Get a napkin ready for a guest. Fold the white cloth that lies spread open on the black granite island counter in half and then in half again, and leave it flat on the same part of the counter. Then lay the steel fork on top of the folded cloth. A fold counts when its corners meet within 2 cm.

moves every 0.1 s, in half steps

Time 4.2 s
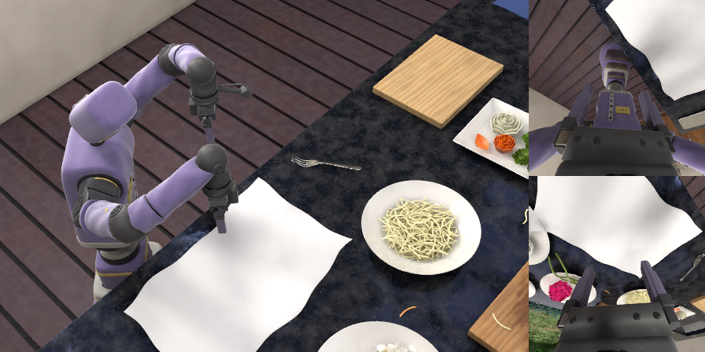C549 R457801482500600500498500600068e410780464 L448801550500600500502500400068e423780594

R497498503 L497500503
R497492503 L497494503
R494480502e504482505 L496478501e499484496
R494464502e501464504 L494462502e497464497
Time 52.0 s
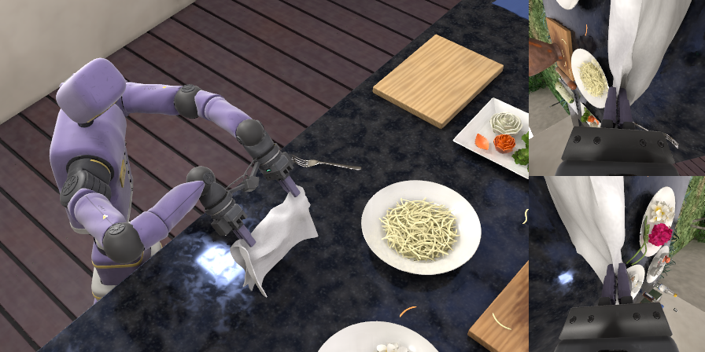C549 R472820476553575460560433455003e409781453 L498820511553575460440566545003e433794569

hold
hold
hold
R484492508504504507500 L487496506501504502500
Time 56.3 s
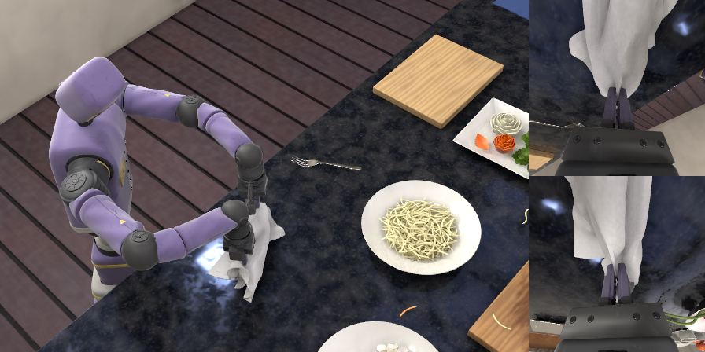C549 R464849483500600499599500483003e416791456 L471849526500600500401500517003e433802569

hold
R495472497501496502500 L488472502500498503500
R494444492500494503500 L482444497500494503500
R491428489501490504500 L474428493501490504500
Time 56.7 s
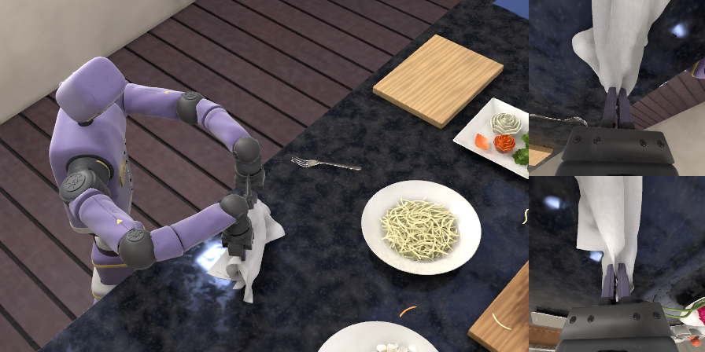C549 R463841482499600500599501486003e415790455 L470841526499600500401499514003e433799569

R490420485501486507500 L467420491501486507500
R488420479499482508500 L458420483500480510500
R485426476499476511500 L447428476500476510500e490460475
R483440473499472514500e504474515 L439440470500474513500e488462476
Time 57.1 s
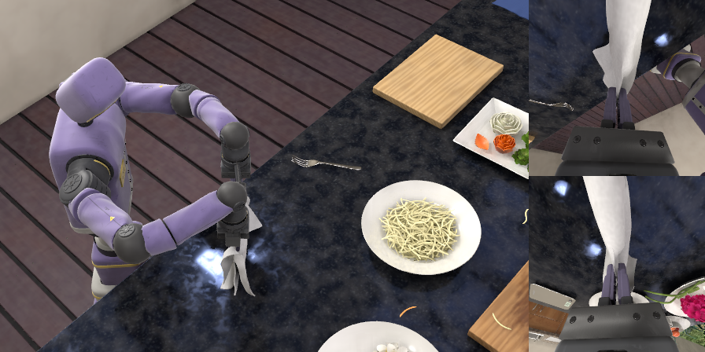C549 R461824477492600500600508502003e413785455 L460824520492600500400492498003e432790566

R481452471496470514500 L435452465497470515500e487466477
R482460468496468514500 L433462462497468515500e485470482
R480470470497468515500 L430470462497468515500e489480480
R477478469496470514500e502486509 L430480459497470515500e490492482
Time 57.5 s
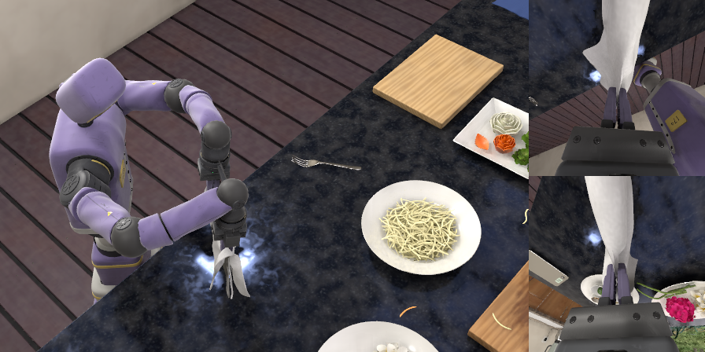C549 R457816469482598495595519526003e413781456 L446816511482598495405482475003e429783563

R476486468494470515500e498482507 L430486456494470515500
R475492469494470515500e498488504 L429492455493470516500
R472496469493470514500e496496498 L429498452493470516500
R469498469491472515500e495500497 L431500451493470516500
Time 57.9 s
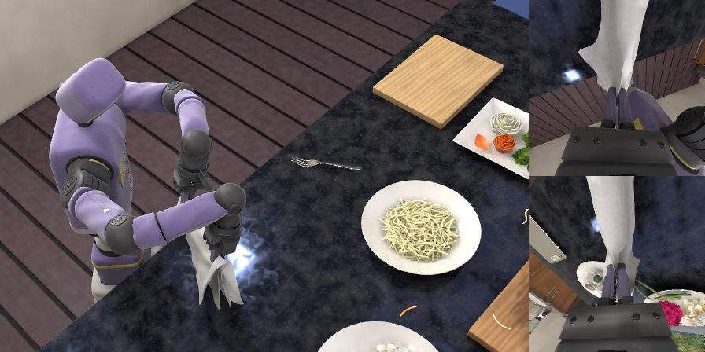C549 R452815461473595485584530545003e410778456 L431815500474595486416470455003e428783560

R469498469490474516500e493494498 L432500450490472516500
R471498475490478513500e492490499 L441500453489476515500
R475498479490480510500e492490499 L448498460492480512500
R479498484494484508500e494494499 L459498469492484509500
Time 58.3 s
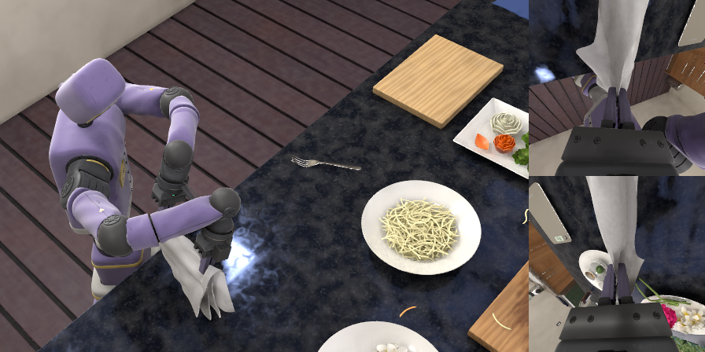C549 R447815455468591474572541556003e407776455 L420815490468591475428460444003e427784557

R483498488495490507500e497496500 L468500477494488508500
R489498496497494505500e501498502 L480500488
R496498501498498501500 L492500499498498501500
hold
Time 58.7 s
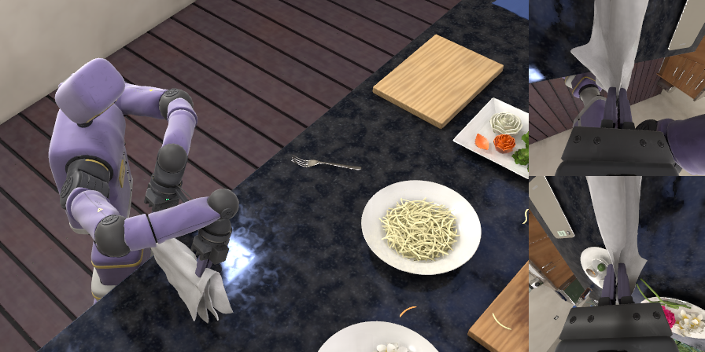C549 R445815454466590471568544558003e406775454 L417815488467590472431456442003e427784556

hold
hold
hold
hold
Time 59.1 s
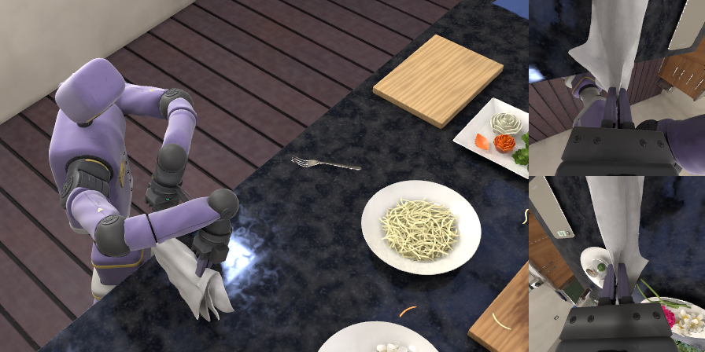C549 R445815454466590471569544558003e406776454 L417815488467590472431456442003e427784556

hold
hold
hold
hold
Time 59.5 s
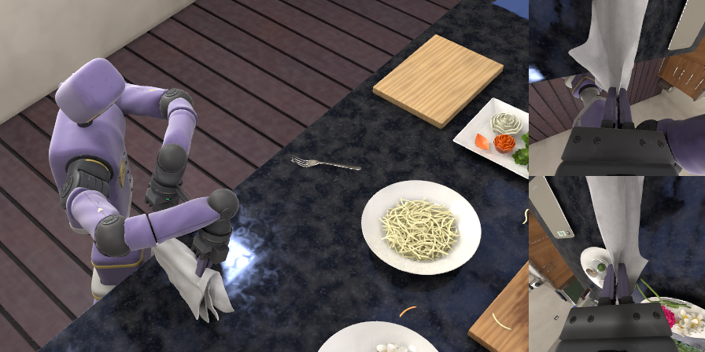C549 R445815454466590471569544558003e406776454 L417815488467590472431456442003e427784556

hold
hold
hold
hold
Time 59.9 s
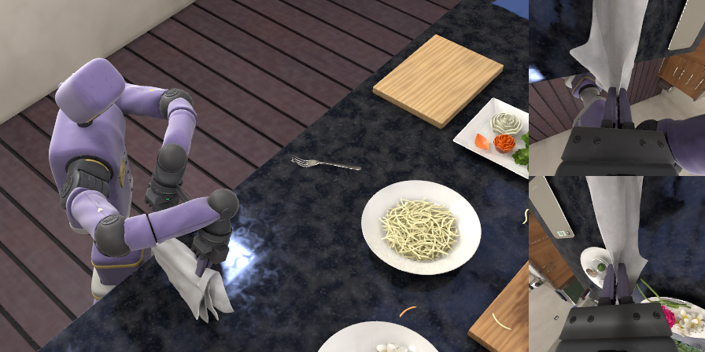C549 R445815454466590471569544558003e406776454 L417815488467590472431456442003e427784556

hold
R493518514498500501500 L493518514497500503500
R489538525495500504500 L491538523495500504500
R493552532497500505500 L493552532497500505500
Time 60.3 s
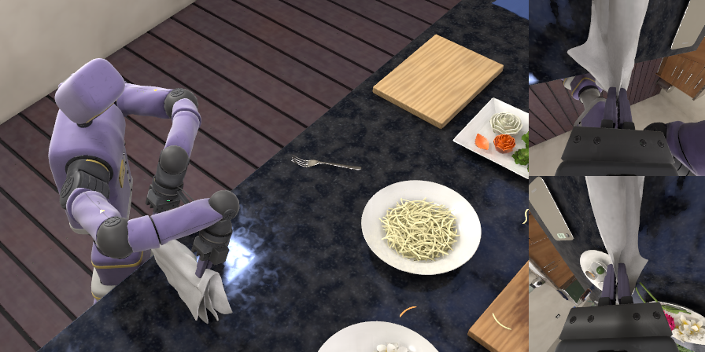C549 R444821457465588469568547557003e407777454 L416821491465589470432454443003e429788560

R497560534498500504500 L498560535497500505500
R506564532 L505566535
R515564534 L515566534
R528558534502500496500 L528558534
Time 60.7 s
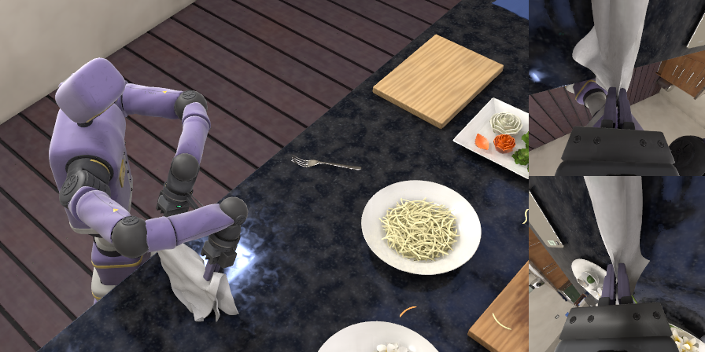C549 R447836464463587469567548556003e413781457 L419836498463588468433452444003e433797568

R541550537508500491500 L541550537503500497500
R551542536511500485500 L549542537505500493500
R555536535514498483500 L556538537506500492500
R559534537516498482500 L558534535508500491500
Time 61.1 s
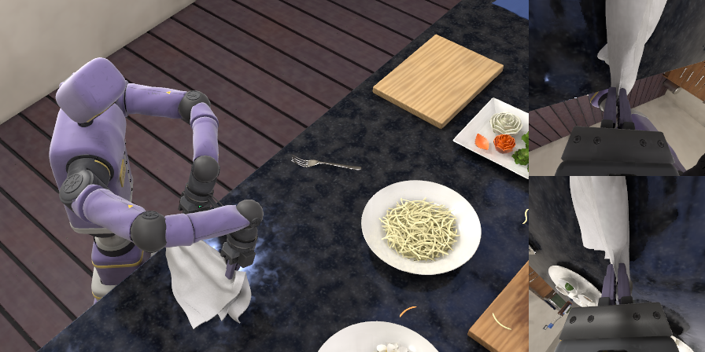C549 R459845472472593476571537560003e421785463 L431845506467590472431456442003e434802574

R559534537515500480500 L558534535508500491500
R560532538515500480500 L559534540508500491500e501502504
R559530540515500480500 L557532541508500491500
R559528540515500480500 L557528541507500489500
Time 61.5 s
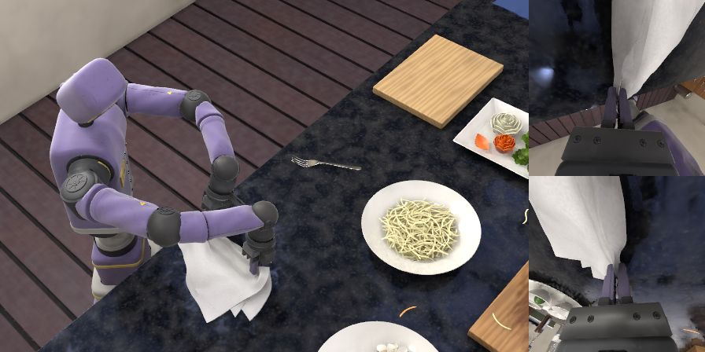C549 R473853480484598487575520563003e427791470 L445853514473593477428464440003e434804576

R557526541515500480500 L557528541507500489500
R553522539513500481500 L552524538508498491500
R546518534513498484500 L545520533506498492500
R536514528511498485500 L537516529505500493500
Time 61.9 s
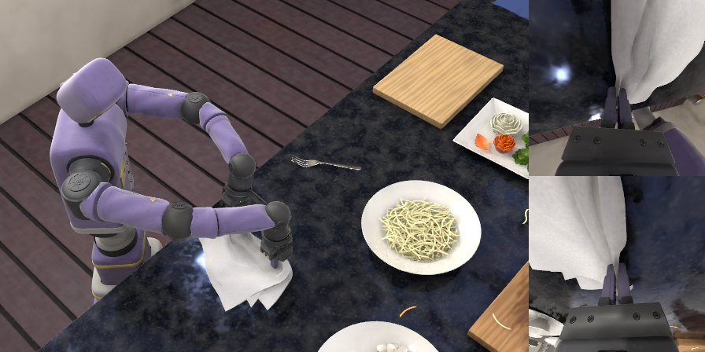C549 R485859488496600497576505565003e432797478 L457859521478596481427471438003e434806576

R528510521508500488500 L528510524505500493500
R513504513 L514504514
hold
hold
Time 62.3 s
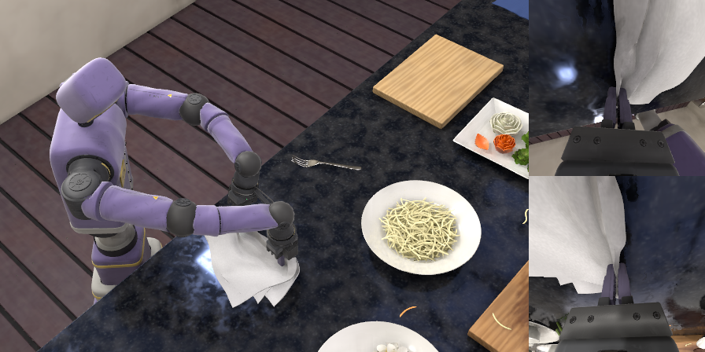C549 R489860490499600500576501565004e434800482 L460860523480596483426474438003e434806575

R496498501
hold
hold
hold
L495498504
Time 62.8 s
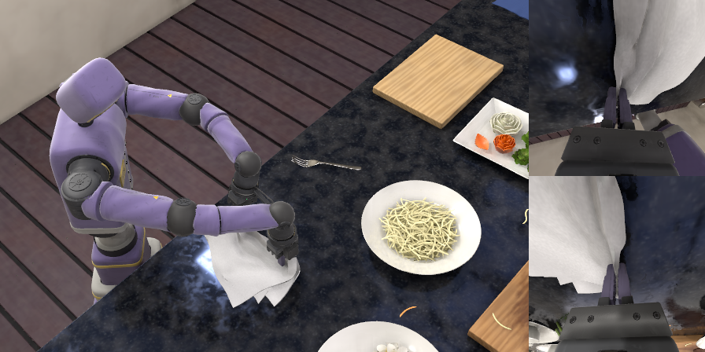C549 R489860490499600500576501565004e434800483 L460859523480596483426474438003e434806575

hold
hold
L496500501
R494498502500500497514 L496500501500500500514
R494498502500500497511 L494500502500500500511
